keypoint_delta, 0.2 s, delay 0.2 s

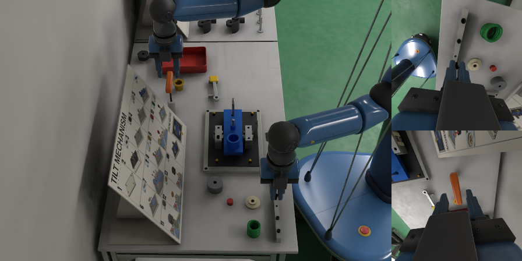R -126 1118 1266, 0 100 0, -100 0 3, 40. L 166 1211 877, -1 100 0, -100 -1 2, 9. Base. Camera 1286, -3 74 68, 100 4 0

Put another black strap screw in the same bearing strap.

R500500500 L460450571511499493492499505 B500500500
